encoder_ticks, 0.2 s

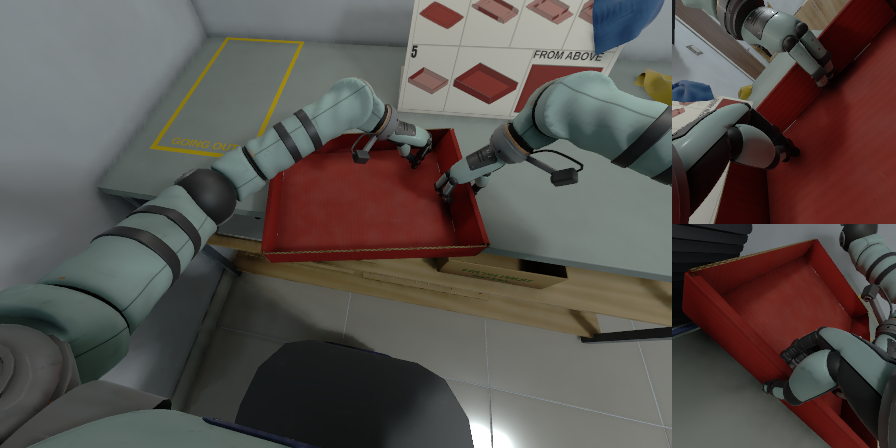R joints 80 59 -66 95 129 -78 -34, 515 -141 802, 3 -11 -99, -21 97 -12, 18, tips 15 24 104, 18 55 104, 4 56 104. L joints 70 24 -42 73 99 -66 -19, 592 -56 793, 5 -24 -97, -20 95 -25, 0, tips 11 -45 100, 18 -36 103, 3 -41 103. Torso joints 146. Base. Head 12 48. Camera 197 16 1235, 44 14 -89, 20 -98 -5
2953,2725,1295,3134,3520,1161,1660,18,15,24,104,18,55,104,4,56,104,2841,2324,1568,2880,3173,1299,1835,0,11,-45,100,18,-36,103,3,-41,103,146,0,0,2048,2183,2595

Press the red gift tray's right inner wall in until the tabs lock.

2933,2731,1313,3129,3544,1169,1630,3,19,60,85,17,36,97,4,48,101,2838,2322,1566,2873,3173,1298,1830,0,14,-48,99,16,-32,101,4,-36,102,145,0,0,2048,2181,2594
